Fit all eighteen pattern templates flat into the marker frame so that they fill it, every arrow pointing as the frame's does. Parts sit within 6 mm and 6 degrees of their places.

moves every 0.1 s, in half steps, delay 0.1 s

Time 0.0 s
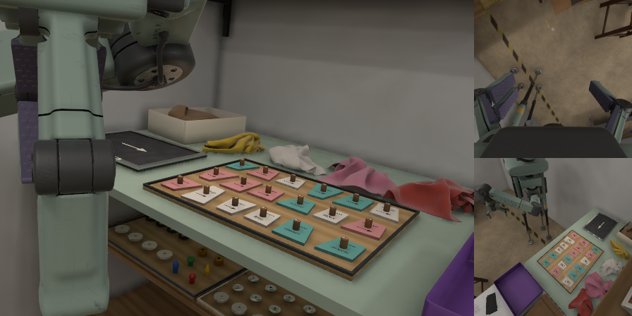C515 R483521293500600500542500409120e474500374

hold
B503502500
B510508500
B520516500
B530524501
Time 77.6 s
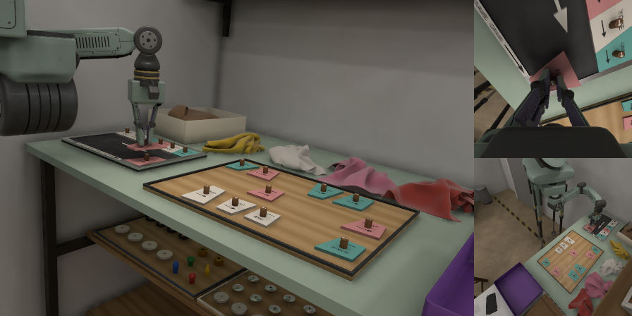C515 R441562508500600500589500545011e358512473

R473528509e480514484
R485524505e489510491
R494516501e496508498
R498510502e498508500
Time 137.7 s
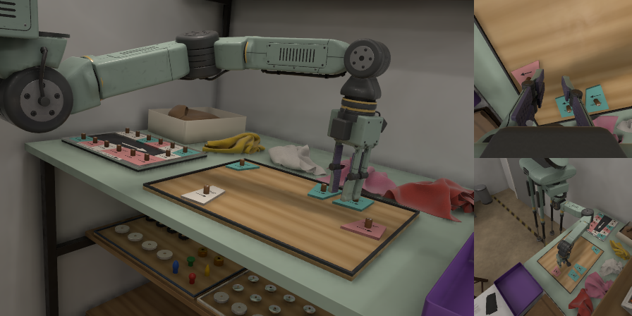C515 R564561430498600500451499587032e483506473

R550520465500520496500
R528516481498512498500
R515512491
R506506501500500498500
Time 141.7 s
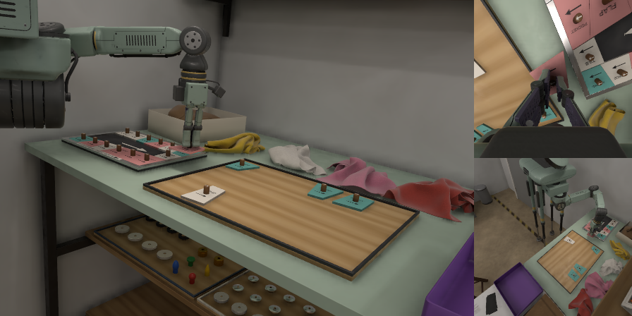C515 R469559506500600500459500591011e379509500

R402508579
R408514573
R428522557
R447528545
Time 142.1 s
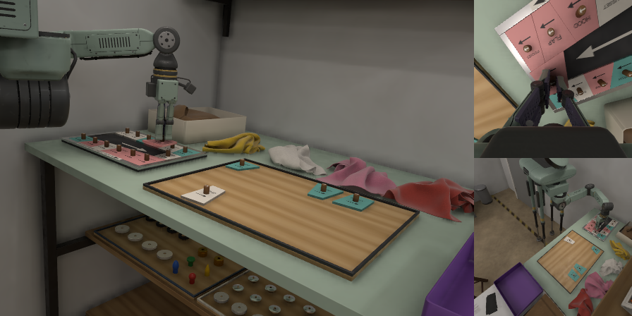C515 R450561521500600500459500591011e365514493

R469530527
R486524515
R496516504
R500512502
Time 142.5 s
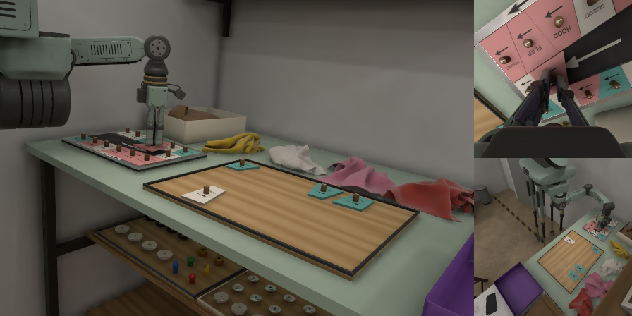C515 R446567525500600500459500591011e363517492

R502508500
R504504500
R502502500
R502502500
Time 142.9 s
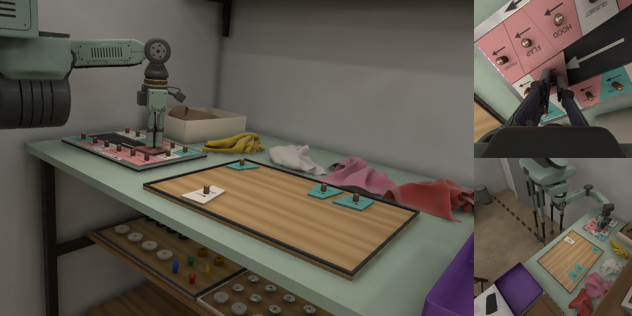C515 R446568525500600500459500591011e363517492

hold
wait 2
R500502500
R500504500
hold
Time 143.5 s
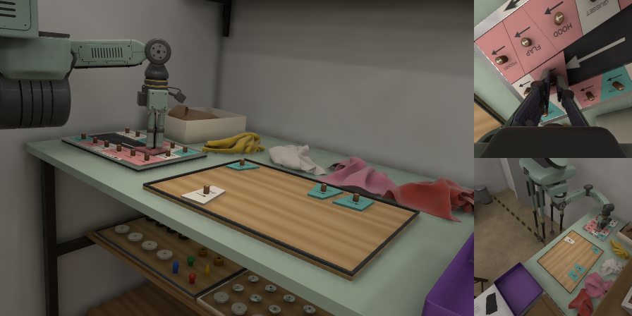C515 R446568525500600500459500591011e363518492

R500504500
R500506500
R502506498
R504504496
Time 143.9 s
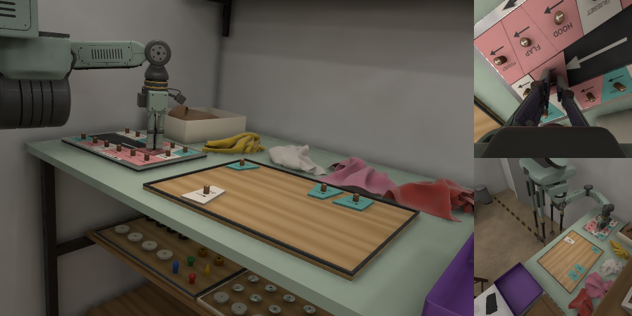C515 R446569525500600500459500591011e363518492

R506502497
R504502498
R502504498
hold
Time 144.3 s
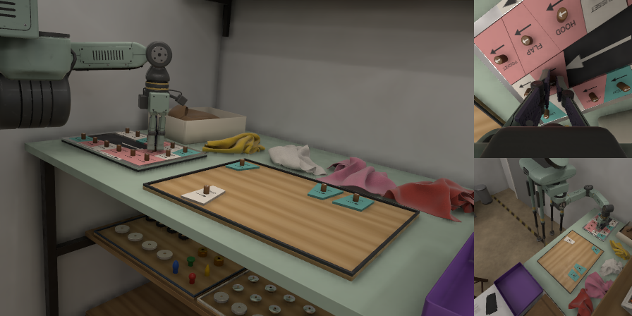C515 R447570525500600500459500591011e363518493

hold
R500502500500500500521
hold
hold
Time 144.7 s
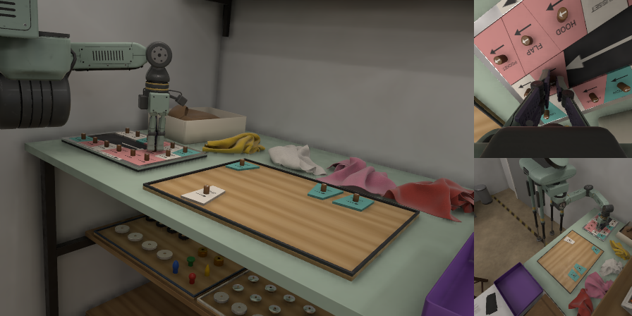C515 R447570524500600500459500591018e363518493

hold
hold
hold
hold
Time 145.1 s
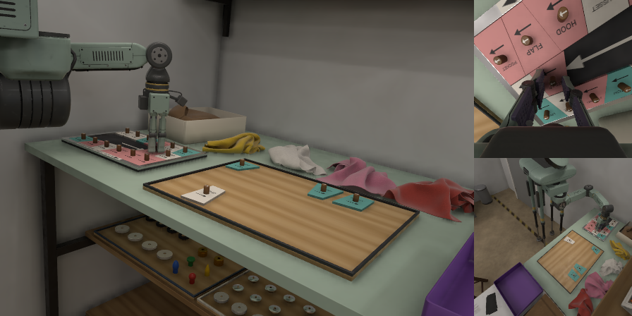C515 R447570524500600500459500591032e363518493

hold
R502492500
R504484498500502500500
R512472497500508500500
R522464496500516500500
R545462492500530500500
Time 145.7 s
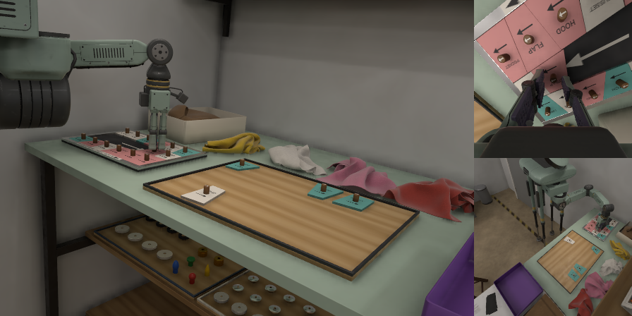C515 R449566524500600500462500593032e366516494

R563470488500546500500
R588482483500562500500
R605492478500574500500
R617500476500582500500
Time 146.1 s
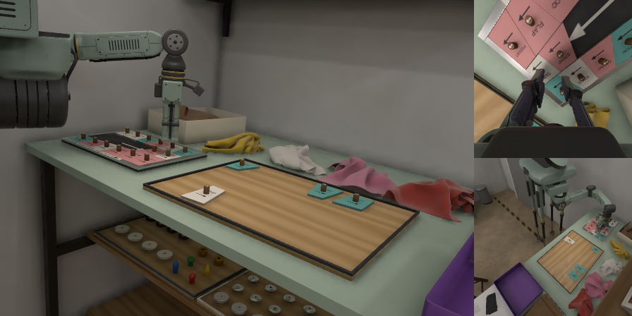C515 R464560521500600500498500600032e380514501

R619502474500584500500
R625502472500588500500
R619500474500584498500
R611506475500580498500
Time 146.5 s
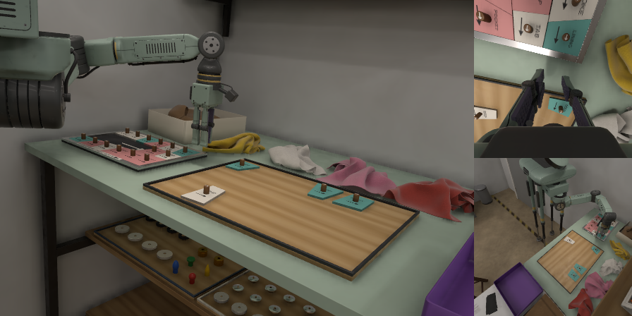C515 R489560516499600500555501583032e403514507

R597512478500572498500
R576518483500554498500
R554520487500538498500
R531516493500524498500
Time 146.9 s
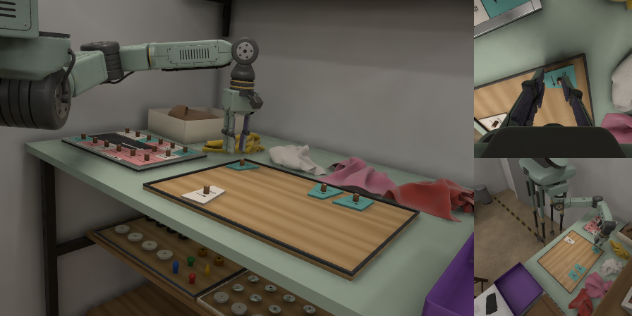C515 R507563512499600500587501550032e419516508

R515510495
R504504498500504500500
hold
hold
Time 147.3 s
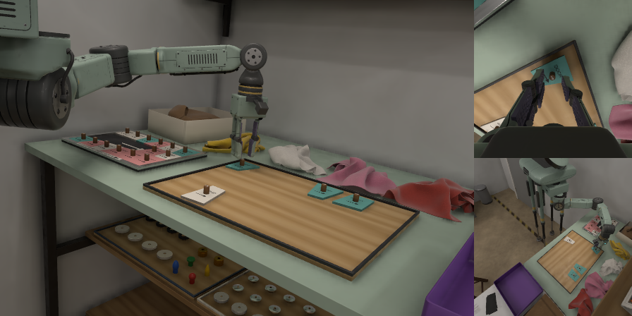C515 R510565511499600500591501542032e421517508

R498508502
R498518502
R498524502
R500520500500500500476
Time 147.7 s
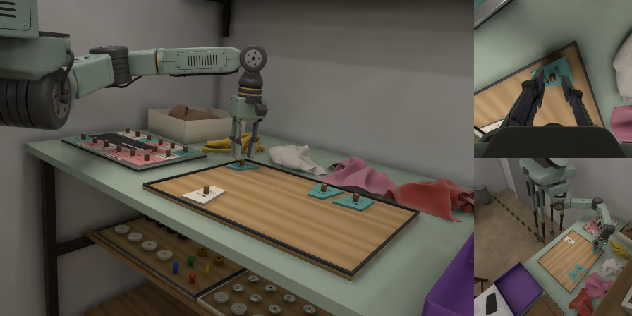C515 R510568511499600499591501542032e421518508

R498512500
R498506502
R498504502
hold
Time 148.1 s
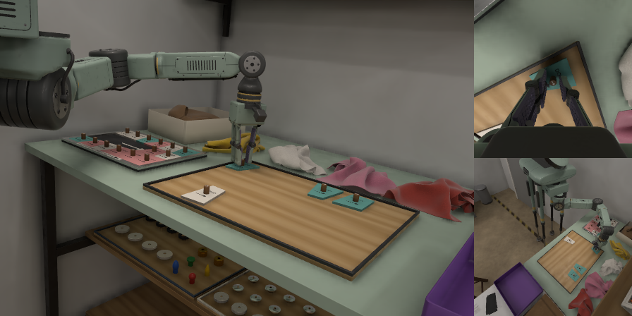C515 R510570511499600500591501542016e420519508

hold
hold
R500500500500500500496
hold
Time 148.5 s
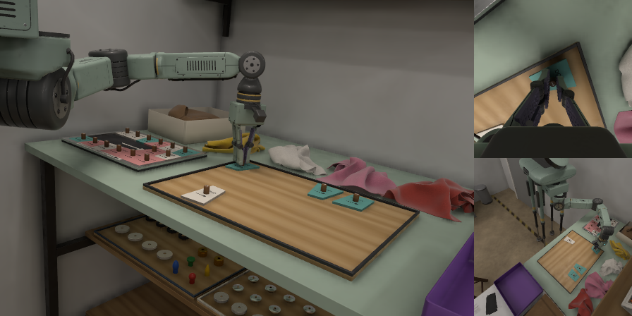C515 R510570511499600500591501542012e420519508

hold
R500494500
R498488500e500500500
R490474501e494494499
R480466504
R459460512
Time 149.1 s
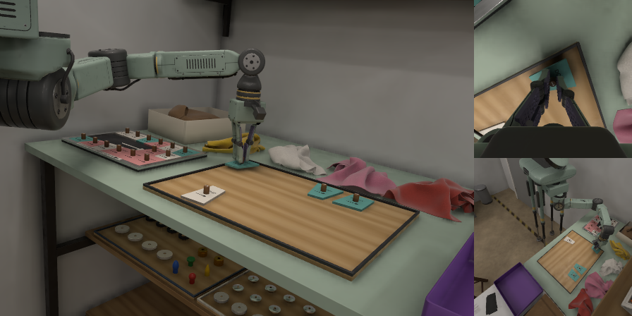C515 R508566511500600500591500542012e419518508

R436460518e436464496
R411468525e410458491
R397480528
R388492531
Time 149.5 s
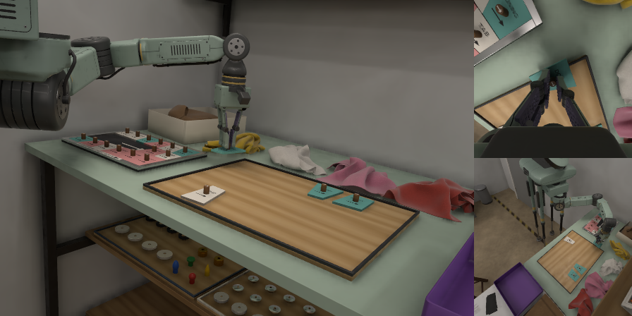C515 R494559515500600500591500542012e402511507

R380498536
R378498536
R378496534e396480459
R382502534e404474454
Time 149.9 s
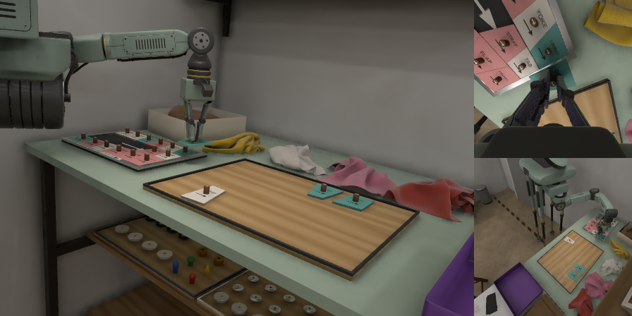C515 R466558523500600500591500542012e380511500

R386508533
R390512533
R400514532
R423522528
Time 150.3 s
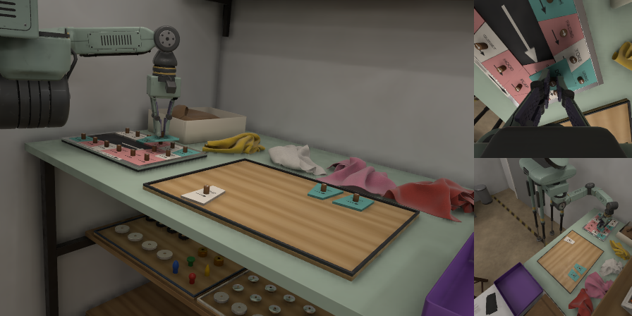C515 R446560529500600500591500542012e363512491

R445530523
R471530513
R485524507
R494516501
